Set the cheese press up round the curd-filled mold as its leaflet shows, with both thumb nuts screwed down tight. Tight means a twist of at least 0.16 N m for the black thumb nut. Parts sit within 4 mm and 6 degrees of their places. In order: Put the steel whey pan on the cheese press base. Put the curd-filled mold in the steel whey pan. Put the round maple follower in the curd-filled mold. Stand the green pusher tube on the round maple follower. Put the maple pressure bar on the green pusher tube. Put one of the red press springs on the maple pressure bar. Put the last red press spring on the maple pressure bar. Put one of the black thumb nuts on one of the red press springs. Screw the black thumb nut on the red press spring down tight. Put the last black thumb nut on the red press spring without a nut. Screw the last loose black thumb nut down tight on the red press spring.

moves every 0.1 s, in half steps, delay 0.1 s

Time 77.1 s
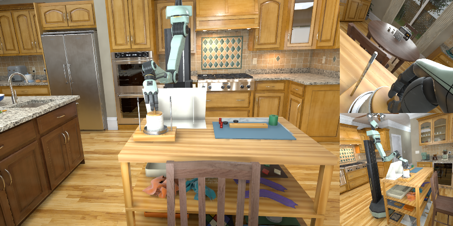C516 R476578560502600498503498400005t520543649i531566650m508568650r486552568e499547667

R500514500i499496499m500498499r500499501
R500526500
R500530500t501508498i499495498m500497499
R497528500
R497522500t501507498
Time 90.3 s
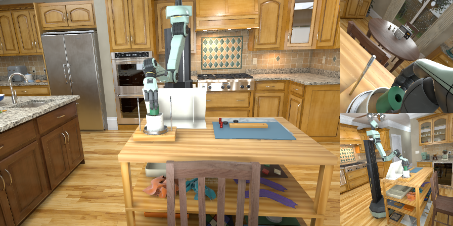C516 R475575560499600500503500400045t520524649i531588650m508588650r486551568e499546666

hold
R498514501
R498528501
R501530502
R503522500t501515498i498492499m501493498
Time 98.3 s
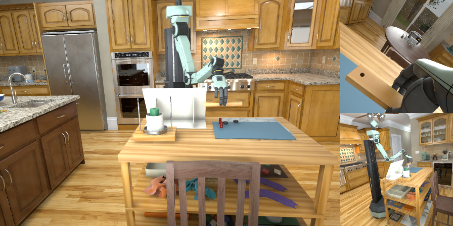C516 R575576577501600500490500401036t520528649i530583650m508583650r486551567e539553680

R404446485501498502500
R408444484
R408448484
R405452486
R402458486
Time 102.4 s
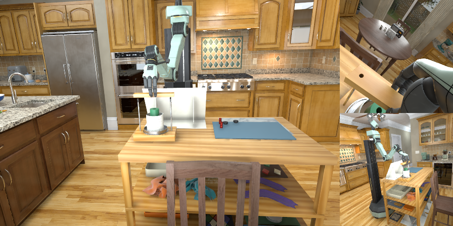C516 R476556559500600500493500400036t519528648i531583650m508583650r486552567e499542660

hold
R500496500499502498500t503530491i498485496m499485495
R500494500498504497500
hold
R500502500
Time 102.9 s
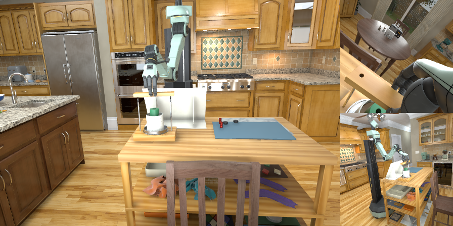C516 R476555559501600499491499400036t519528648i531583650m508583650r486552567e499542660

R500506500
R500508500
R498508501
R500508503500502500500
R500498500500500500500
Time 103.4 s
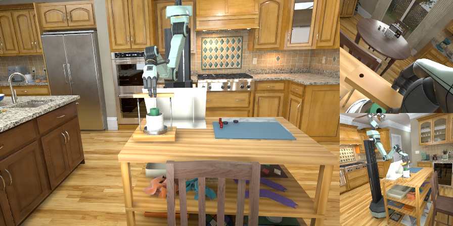C516 R476557559501600499491499400036t519528648i531583650m508583650r486552567e499542660

R502494499
Rt504531490
hold
hold
hold
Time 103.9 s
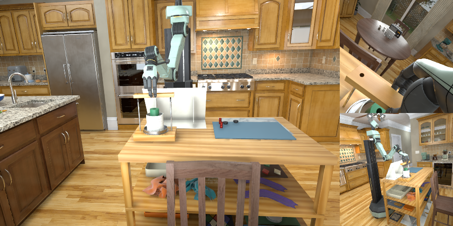C516 R476557559501600499491499400036t520528648i531583650m508583650r486552567e499542660

R500494503500502500500
R500490503
hold
R500496500
hold
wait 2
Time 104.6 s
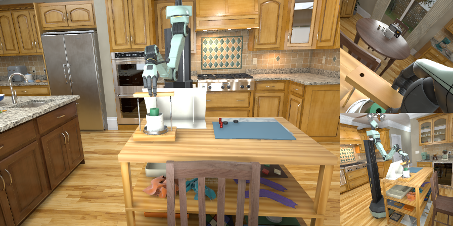C516 R476556559501600499490499400036t520528648i531583650m508583650r486552567e499542660

R500496500500498500500
R500496500498496501500
R500500500498496501500
R500506500
R498508501
R498508501
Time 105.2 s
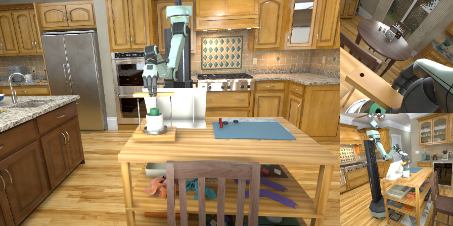C516 R476556559500600499493499400036t520528648i531583650m508583650r486552567e499542660

R501506502
R503506500
R502508499
R500508500
Rt502532490i498484495m500484494
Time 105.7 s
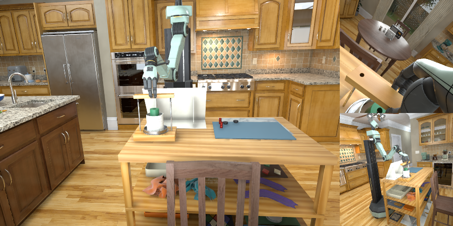C516 R476558559501600499493499400036t520528648i531583650m508583650r486552567e499543661

hold
hold
R501512502
R501526502t503533489i498483495
R500530500
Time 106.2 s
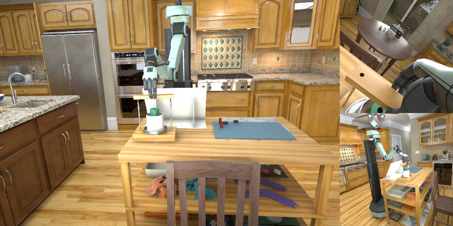C516 R476560559501600499492499400036t520528648i531583650m508583650r486552567e499543662

R500528500
R498530501
R498532501
R500528500
R502526499
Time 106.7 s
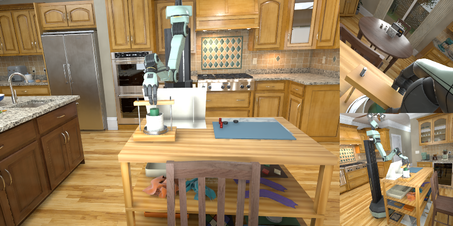C516 R476569559501600499493499400036t520528648i531583650m508583650r486552567e500545665

R500522500
R500516500t502526493i499487497m499487496
R500510500t500509498i500496499m500496499
Rt500499500i500501500m500501500
R500502500
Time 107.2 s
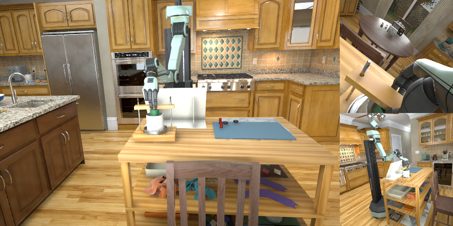C516 R476574559501600499493499400037t520527648i531583650m508583650r486552567e501546666

Ri500501500m500501500
Rt500500499
Rt500498500i500503500m500503500
Rt500494500i499507500m500507500r500499503
Rt500493500i499508500m500508499r500499506
Rt500496500i500505500r500499506
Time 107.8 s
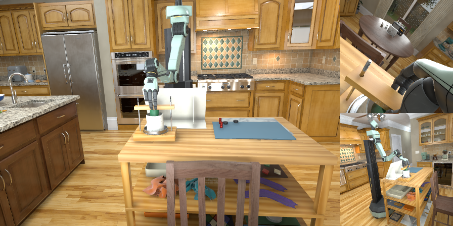C516 R476575559501600499493499400046t520523648i531588650m508588650r486551568e501546666

Rt500502501i500499500m500499500r500498509
R502486499t500506500i500495500m500495500
R502468499t500506500i500495500
R510460510500504500500t500505500i500495500m500495500
R526464526500508500500t500504500i500495500m500495500
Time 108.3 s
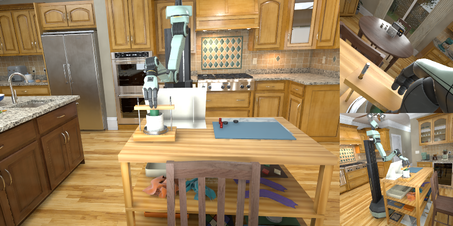C516 R476571559501600498493498400045t520524649i531589650m508589650r486549579e501546665

R548468541501512502500t500503500i500495500m500495500
R573466554503516500500t500503499i500498499m500498499
R587470558502520499500t500512498i499494499m500495499r500500498
R590480556502522499500t499501500i500499500m500499500r500500501
R597490548503520500500t500504500i500497500m500497500r500500499
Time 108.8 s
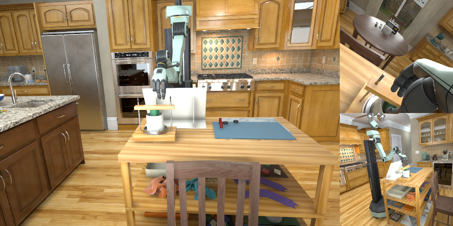C516 R490562570500600498479498402032t520531648i530582649m508582649r486549579e509551673

R601496537503518500500t500495501i501502501m500502501r500500501
R602510526502516499500
R604524515502514499500i500502500
R603532505502512499500
R600532497502512499500
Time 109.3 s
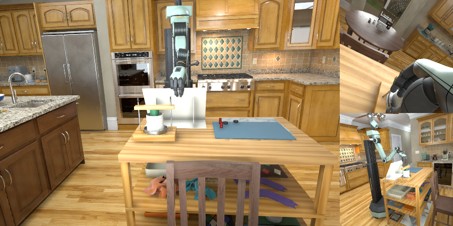C516 R517563580500600498463498407033t520530648i531582650m508582650r486549579e521556682

R598534499502512499500
R598532501502512499500
R601530504502510499500
R603528505502510499500
R603532510502512499500
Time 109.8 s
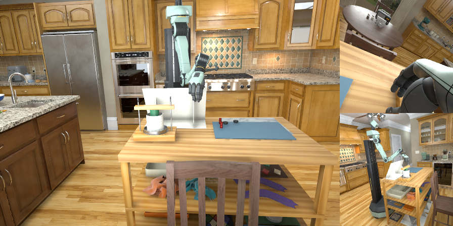C516 R545572580500600500452500412034t520530648i531582650m508583650r486549579e532555683

R600540520500512500500
R591548535499512498500
R581554551500512497500
R565562563502510499500
R551568567502510499500
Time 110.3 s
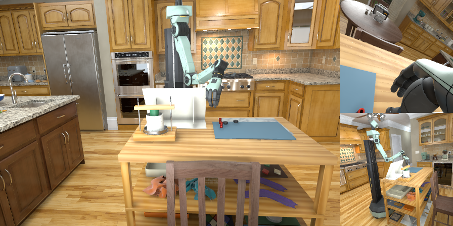C516 R571584588500600500442500418034t520530649i531582650m508583650r486549579e541555685

R538564564502510499500
R530556558502508499500
R520546541
R510536523500502500500
R503522508
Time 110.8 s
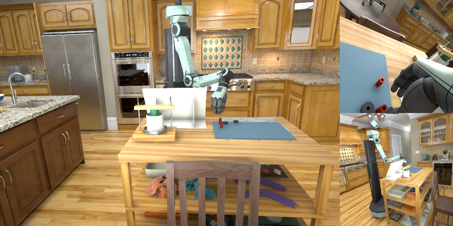C516 R581600604500600500436500423034t520530649i531582650m508583650r486549579e540558695

R501510502
hold
hold
R500502500
R500524500
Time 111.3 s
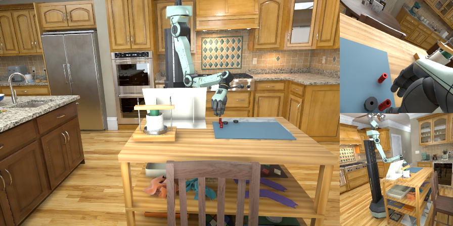C516 R582603605500600500436500423034t520530649i531582650m508583650r486549579e540558696

R501546502t500502500i500499500m500498500
R501544502t500505500i500496500m500494500
R500528500t500509500i500492500m500491500
R500514500t500510500i500490500m500490500
R500508500t500509500i500490500m500494500
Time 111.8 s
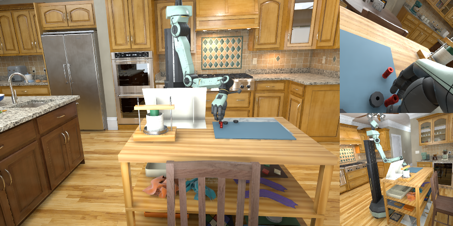C516 R582612605500600500436500423021t520536649i531577650m508575650r486549579e540558696

Rt500503500i500495500m500495500
R500504500t500499500i500499500m500499500
Rt501511496i499495498m499494497r500500499
R500502500t502522492i498490496m499490495r500500496
Rt502518494i498492497m499492496
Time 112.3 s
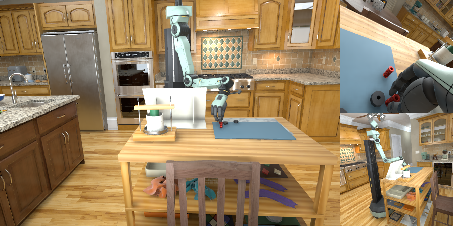C516 R582613605500600500436500424009t520542648i531571650m508570650r486549579e540558696

Ri498492497m500492497r500500496
R500496500t501515495r500500497
R500480500i499491497r500500497
R499464496r500501497
R493454478t501515495i499492497r500501497
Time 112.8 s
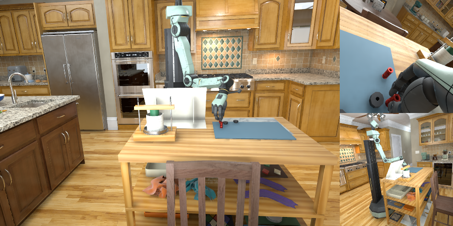C516 R582610605500600500436500423009t520542648i531570650m508569650r486549573e540558696

R482452458t501514496m499493497r500501497
R471446441i498493498r500501497
R461440431500502500500
R451436429
R445436434t501512496m500494497r500501499
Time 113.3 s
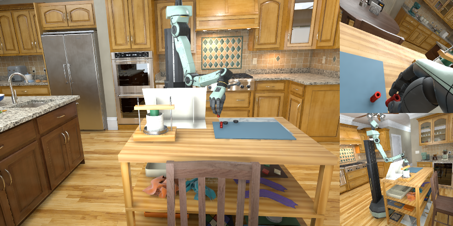C516 R575595591501600500435501424009t520542648i531571650m508569650r486551568e542556688

R437436440
R429436446
R422438460500502500500t501514495
R417442476t501516495i499492497m500493497
R408448494i499491497m500492497
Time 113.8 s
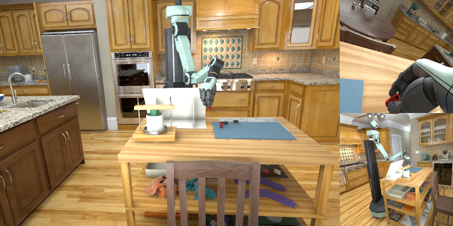C516 R556578576501600500434501424009t520542648i531571650m508569650r486551568e539552677

R403454506t502516495
R403462506i498491497
R402468499
R402470489
R399470483t501515495i498492497m499493497
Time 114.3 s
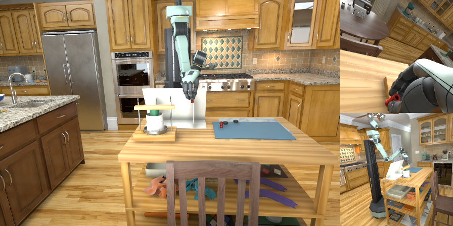C516 R529567576501600500435501424008t520542648i531570650m508569650r486551568e530553676

R397470482
R396470485t501514495
R398472487
R402478486t502515495
R404480485498498501500
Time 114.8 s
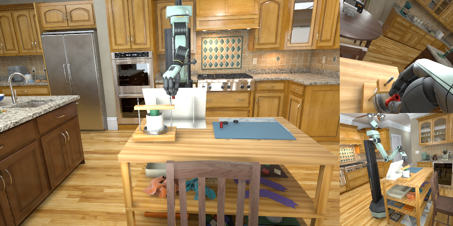C516 R501559571501600500435501424008t519542648i531570650m508569650r486551568e520550670

R402480483t502516495i498491497m500492496
R399478483
R399474483
R399472483
R401474481
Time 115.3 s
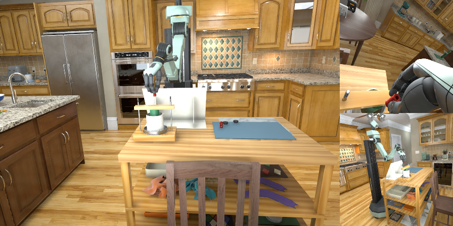C516 R473553566501600500435501424008t520542648i530570650m508569649r486551568e507545662

R412480483
R428486486
R450496491
R472506494
R490512497t501513495i499492497m500494497
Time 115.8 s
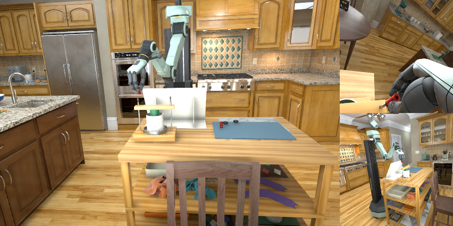C516 R453549562501600500435501424008t520542648i530570650m508569649r486551568e496538656

R497510500t501511497i499493498m500496498
R500508500
Rm500495498
R500500500t501512496
hold
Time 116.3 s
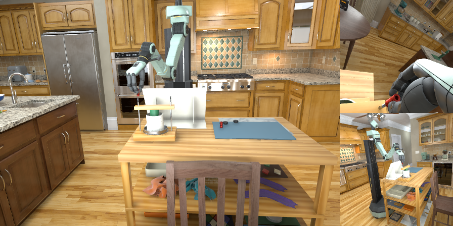C516 R453552561501600500435500424009t520542648i531570650m508569650r486551568e496539657

Rt501511497
R499502498493500501500
R498504497487500500500
R497506500492500499500
R497508500
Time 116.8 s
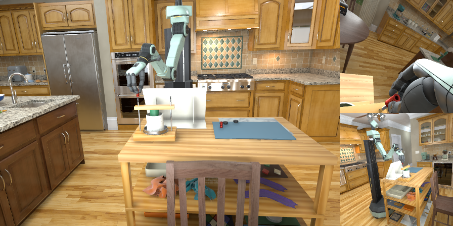C516 R452552561501600494435496424009t520542648i531570650m508569650r486551568e496540659

R500510500t501510497i499494498m500496498
R500510500
R500500500
Rt501511496i498493497
hold
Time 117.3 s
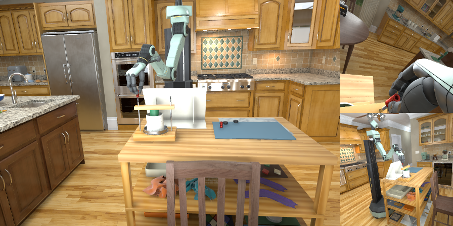C516 R452553561501600494435496424009t520542648i531570650m508569649r486551568e496541660

hold
hold
hold
R500496500t501514496i499492498m499494498
R500494500t502516495i499491497m499493497
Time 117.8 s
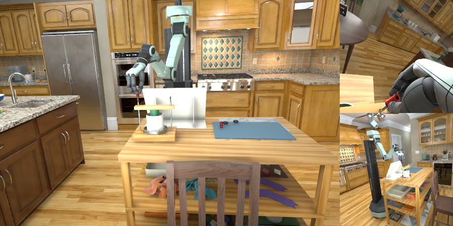C516 R452553561501600494435496424009t520542648i530570649m508569649r486551568e496541660

hold
R500498500t502514495
Rt502514496
hold
hold
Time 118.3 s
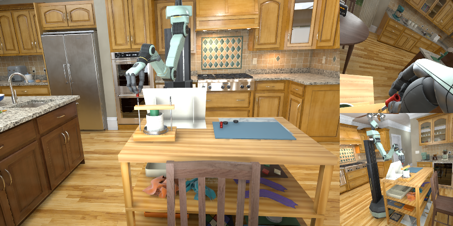C516 R452552561501600494435496424008t519542648i531570650m508569649r486551568e496540659

Rt502513496i498492497m500494498
R501498502
R501500502t501512496i498493497m500495498
R501504502
R502508499t501511497
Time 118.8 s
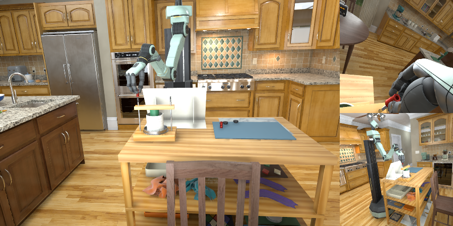C516 R452552561501600494435496424009t519542648i531570649m508569650r486551568e496540659

R502510499
R500510500t502512496
R500500500t502516494i498491497m500494497
hold
Rt502516495
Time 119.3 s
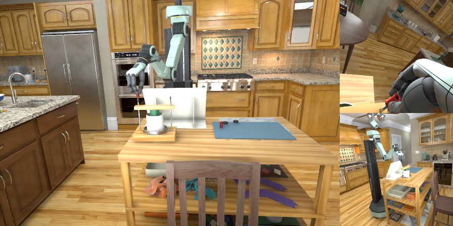C516 R452553561501600494435496424008t520542648i530570649m508569649r486551568e496541660

R500500500
hold
hold
Rt501514496i499491497m500494498
hold
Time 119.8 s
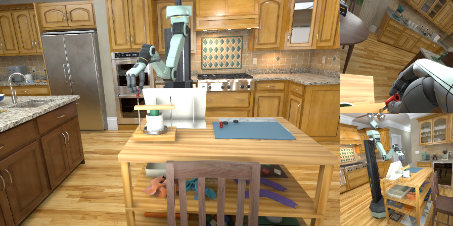C516 R452553561501600494435496424008t520542648i530571649m508569649r486551568e496541660

R500502500
hold
hold
R500500500
R500498500t501512496m500494498
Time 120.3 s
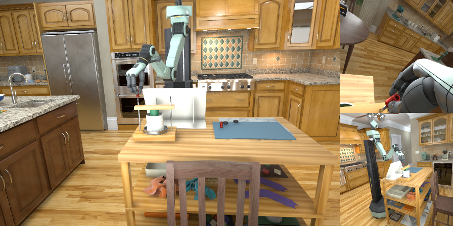C516 R452553561501600494435496424008t520542648i531570649m508569650r486551568e496541660

Rt502513496
R500496500t502511497i498493498m500495498
hold
R502498499t501511497
Rt501510497
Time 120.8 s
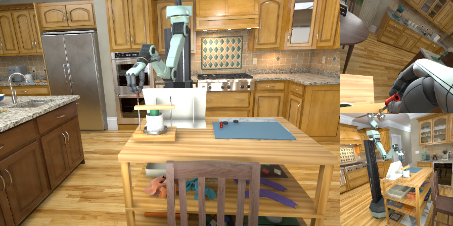C516 R452552561501600494435496424009t520542648i531571650m509569650r486551568e496541660

Rm499496498
R500502500i499493498
hold
R501502502
R501502502
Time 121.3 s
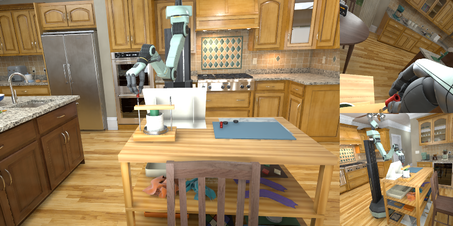C516 R452553560501600494435496424009t520542648i531570650m508569650r486551568e496541660

R500504500
Rt501509497
Rt501510497
R500500500t501512496m500496498
R499498498t501514496i498491497m500494498
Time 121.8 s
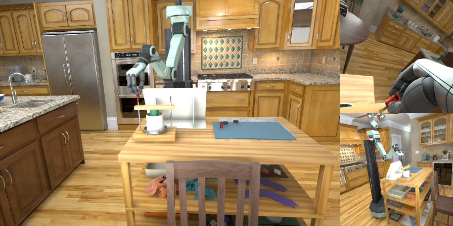C516 R452553561501600494435496424009t520542648i531570650m508569650r486551568e496541660

Rt501515495
R497498500t501510497i498493497m500496498
R496496501
Rm500496498
R500500500t501511497
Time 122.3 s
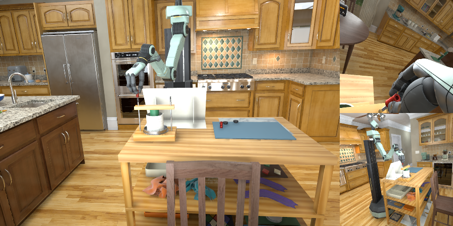C516 R452552560501600494435496424009t519542648i530570649m508569650r486551568e496540659

Rt502513496i499492498m500495498
R500502500
R500502500
Rt501512496
R501502502
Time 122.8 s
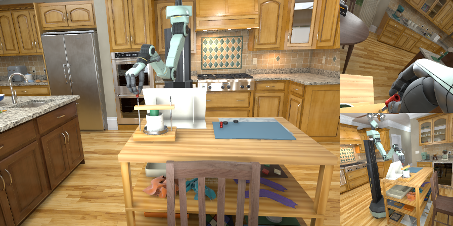C516 R452553560501600494435496424009t520542648i531570650m508569650r486551568e496540659

hold
R500504500t501511497i498493497m500496498
R502504499
R501500502t502512496i498492497m500495498
R500498503t502515495i499491497m500494498
